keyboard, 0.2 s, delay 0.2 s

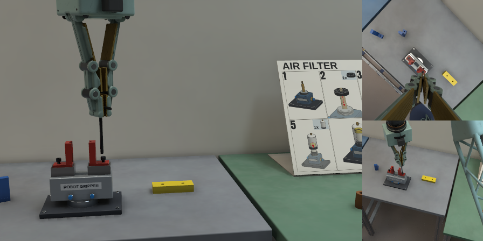R -153 133 817, 0 100 1, 71 0 70, 4. Camera 336, 0 20 98, 100 0 0

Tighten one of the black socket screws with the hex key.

> d1 f2 w1 q1 x4
